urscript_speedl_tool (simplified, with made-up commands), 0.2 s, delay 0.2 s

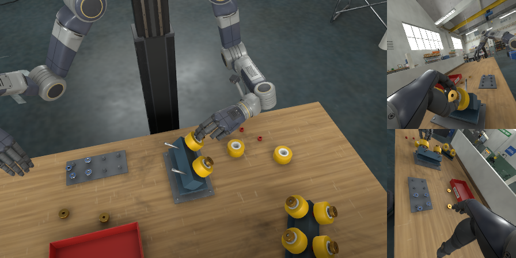R -515 716 506, 0 100 0, 86 0 -51, 96, tips 15 -12 123, 21 106 124, 4 106 125, -13 107 122, -28 104 102. L 26 743 613, -69 71 -18, 46 61 65, 21, tips 16 -28 124, 24 -64 126, 6 -65 125, -10 -43 56, -22 -41 51. Base. Camera 870, 0 76 65, 100 0 0

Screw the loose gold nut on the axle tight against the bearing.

right: speedl(in_tool([0.000, 0.000, 0.000, 0.00, 0.00, 0.00]), a=5)
right: rq_move(0)
right: set_thumb([0.000, 0.000, 0.000])
right: set_index([0.000, 0.000, 0.000])
right: set_middle([0.000, 0.000, 0.000])
right: set_ring([0.000, 0.000, 0.000])
right: set_little([0.000, 0.000, 0.000])
left: speedl(in_tool([0.001, 0.002, 0.000, -0.01, -0.06, 1.48]), a=5)
left: rq_move(237)
left: set_thumb([0.000, 0.000, 0.000])
left: set_index([0.000, 0.000, 0.000])
left: set_middle([0.000, 0.000, 0.000])
left: set_ring([0.000, 0.000, 0.000])
left: set_little([0.000, 0.000, 0.000])
set_base([0.000, 0.000, 0.00])
